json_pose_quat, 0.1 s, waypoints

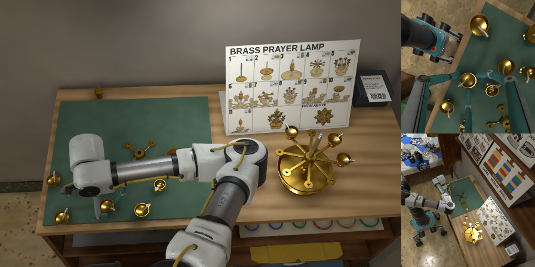R 401 -18 36, 0 0 -100, 100 -10 0, 46, tips 0 -29 199, 25 15 199, -25 15 199. Base. Camera -124 -221 1183, 55 -6 -83, -7 -100 3
{"arm": {"position": [0.401, -0.018, 0.036], "rotation": [0.001, 0.741, 0.671, -0.001], "gripper": 0.046, "thumb": [0.000, -0.029, 0.199], "index": [0.025, 0.015, 0.199], "middle": [-0.025, 0.015, 0.199]}, "base": [0.000, 0.000, 0.000]}

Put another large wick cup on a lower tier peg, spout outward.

{"arm": {"position": [0.400, -0.018, 0.033], "rotation": [0.002, 0.744, 0.668, 0.003], "gripper": 0.038, "thumb": [0.000, -0.025, 0.199], "index": [0.021, 0.012, 0.199], "middle": [-0.021, 0.012, 0.199]}}
